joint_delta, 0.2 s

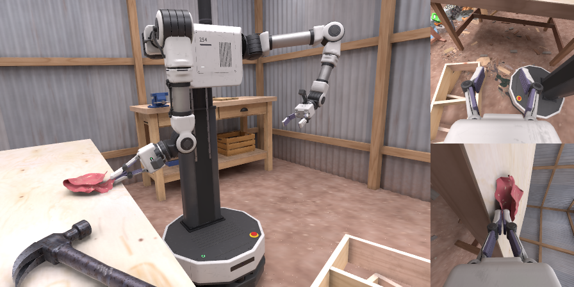R joints 92 11 98 88 68 97, 397 -511 799, -19 -91 -38, -8 -37 93, 1. L joints 105 51 119 58 -43 -11, 340 253 852, 15 -89 -43, -99 -17 0, 70. Torso joints 702. Camera 1146 -615 1035, -84 49 -22, 51 86 -6

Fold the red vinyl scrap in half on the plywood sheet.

R532520531475445502499
